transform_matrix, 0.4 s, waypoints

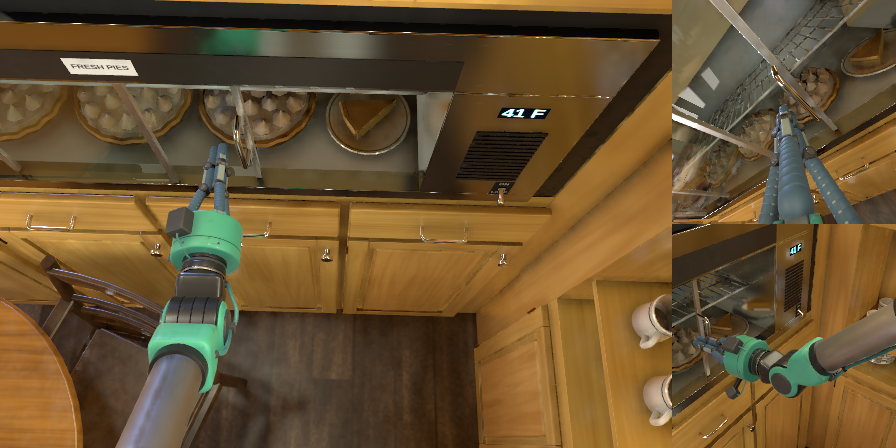R 919 38 513, 98 2 -17, 2 -100 0, 2. Camera 488 -158 1349, 35 0 -94, 3 -100 1
matrix: 0.174 0.017 0.985 0.919 0.004 -1.000 0.017 0.038 0.985 0.001 -0.174 0.513; gripper: 0.002

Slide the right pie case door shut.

matrix: 0.175 0.003 0.985 0.925 0.001 -1.000 0.003 0.030 0.985 0.001 -0.175 0.510; gripper: 0.000
